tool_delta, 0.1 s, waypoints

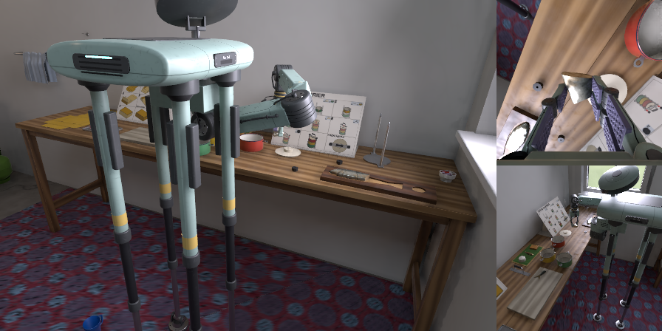R 144 405 1319, -1 100 0, -14 0 99, 38. Base. Camera 548, 1 40 92, 100 -2 0

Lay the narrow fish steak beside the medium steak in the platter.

R425435502499500521496 B500500500
